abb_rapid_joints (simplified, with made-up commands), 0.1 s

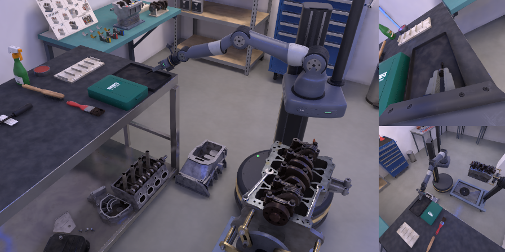R joints 104 87 24 1 14 -168, -151 -822 855, -20 -79 -58, -91 36 -19, 13. Torso joints 530. Base. Camera 1714 -376 1864, -80 -10 -60, -14 99 2
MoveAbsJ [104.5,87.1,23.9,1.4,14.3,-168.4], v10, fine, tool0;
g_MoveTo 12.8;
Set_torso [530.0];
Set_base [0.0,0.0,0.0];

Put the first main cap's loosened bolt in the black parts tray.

MoveAbsJ [104.3,86.8,24.6,0.9,13.8,-167.9], v30, fine, tool0;
g_MoveTo 0.0;
